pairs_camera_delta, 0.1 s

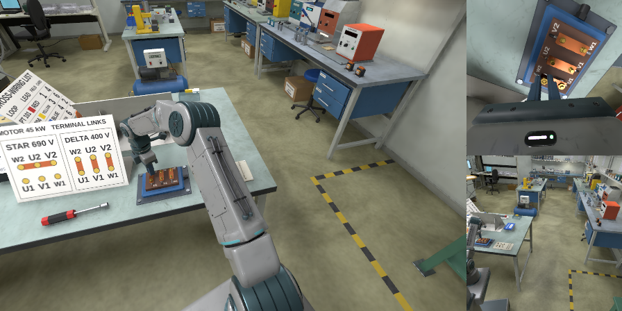R -343 64 886, -1 73 68, 68 50 -53, 12. Base. Camera 722, 0 -73 -68

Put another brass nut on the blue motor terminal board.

position x=+2 y=+1 z=+0 rotation rx=-0.5 ry=+21.3 rz=+19.7 grip=-12
